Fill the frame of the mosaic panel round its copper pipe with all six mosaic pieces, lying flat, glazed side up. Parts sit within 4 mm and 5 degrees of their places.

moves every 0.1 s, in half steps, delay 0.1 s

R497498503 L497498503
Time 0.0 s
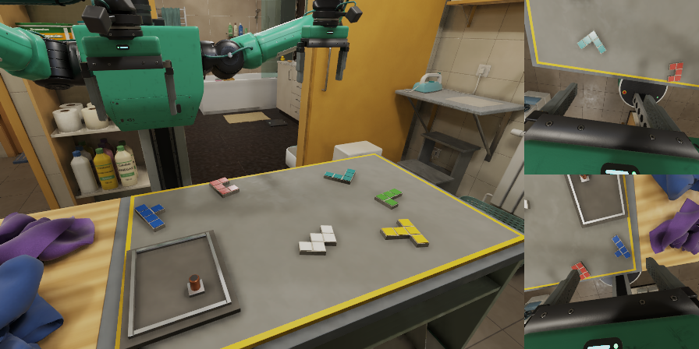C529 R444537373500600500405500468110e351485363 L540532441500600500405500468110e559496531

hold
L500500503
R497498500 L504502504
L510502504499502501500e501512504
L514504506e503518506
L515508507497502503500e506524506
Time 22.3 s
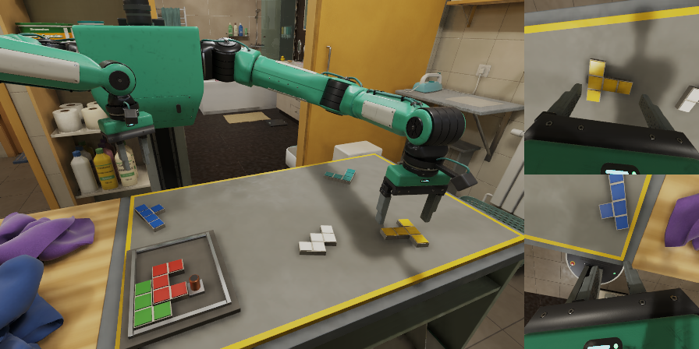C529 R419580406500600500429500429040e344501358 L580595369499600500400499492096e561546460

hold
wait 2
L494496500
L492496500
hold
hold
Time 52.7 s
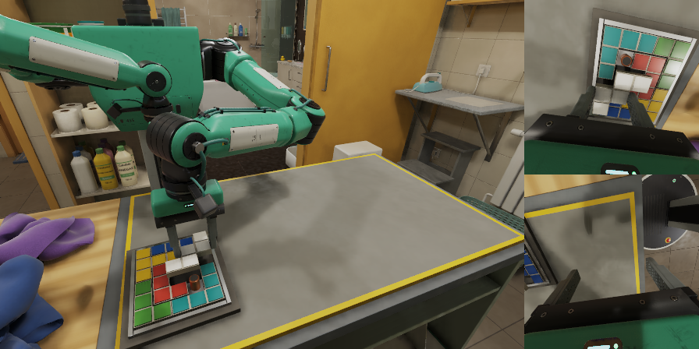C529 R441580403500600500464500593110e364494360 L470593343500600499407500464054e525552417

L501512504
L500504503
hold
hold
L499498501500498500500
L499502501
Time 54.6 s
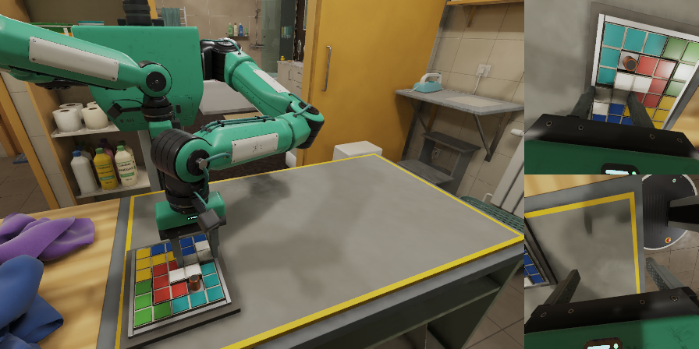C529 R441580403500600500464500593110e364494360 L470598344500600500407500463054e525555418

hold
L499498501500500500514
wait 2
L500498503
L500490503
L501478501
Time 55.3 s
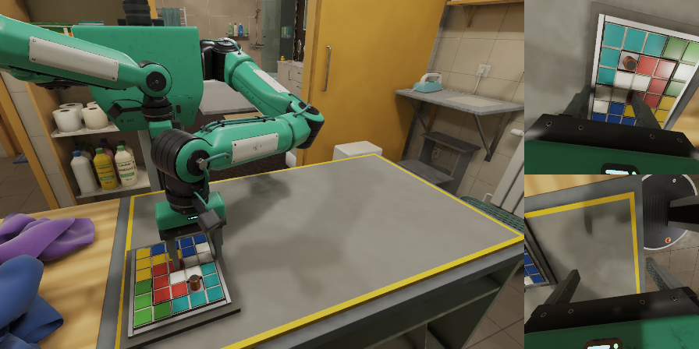C529 R441580403500600500464500593110e364494360 L470598344500600500407500463068e525555418

L501454504
L503428511
L512408521e523438498
L528400532e544410508
L537404539500500500540e549410519
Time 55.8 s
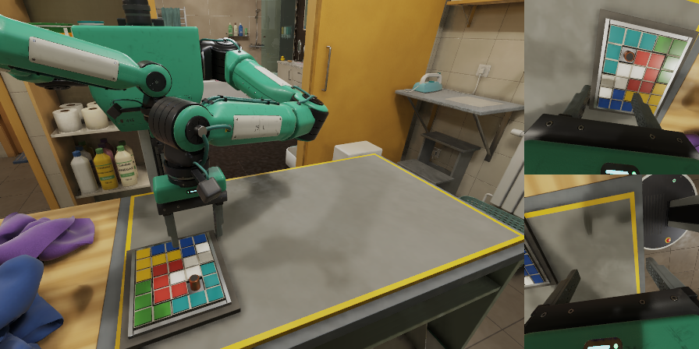C529 R441580403500600500464500593110e364494360 L472584346500600499407500463068e528547418

L541422543503500500540e547424529
L532446536503500500540e536442526
L518476524
L505490511
L501496504
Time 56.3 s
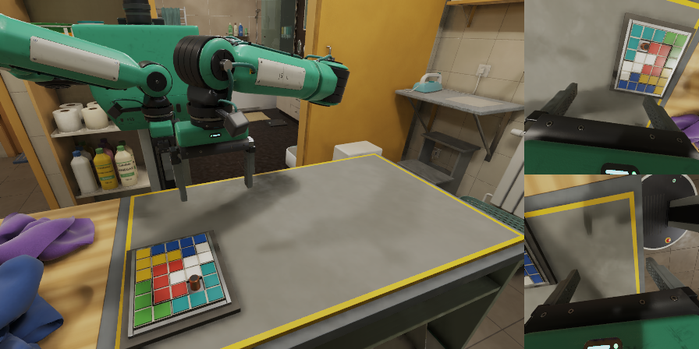C529 R441580403500600500464500593110e364494360 L481567355500600500407500463110e539529424

hold
hold
hold
hold
hold
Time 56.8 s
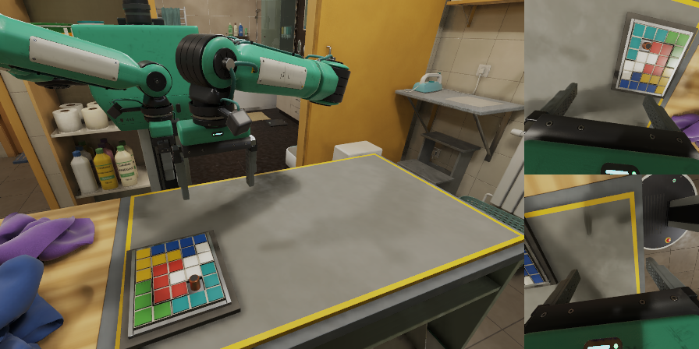C529 R441580403500600500464500593110e364494360 L481566355500600500407500463110e540529425

hold
hold
hold
hold
hold
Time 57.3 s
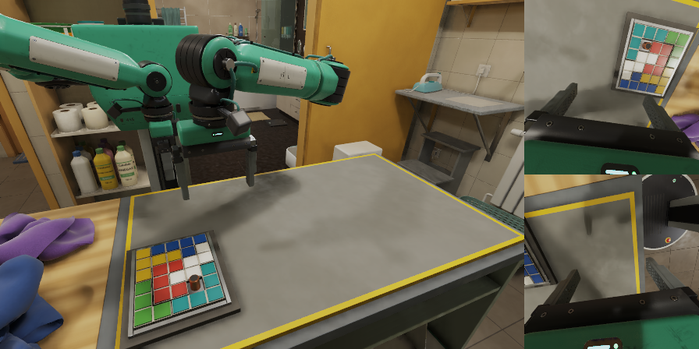C529 R441580403500600500464500593110e364494360 L481566355500600500407500463110e540529425

done
